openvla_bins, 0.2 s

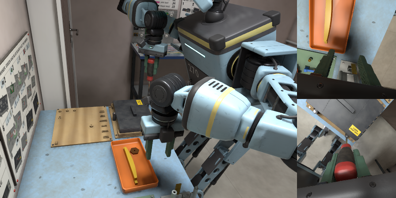R 10 -124 946, -8 87 48, -92 -25 31, 29. L 29 158 637, -9 87 49, 96 -6 28, 50. Base. Camera 1399, 9 -87 -48

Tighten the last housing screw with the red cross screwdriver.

128 128 128 136 49 85 0 128 128 128 128 128 128 115 128 128 128
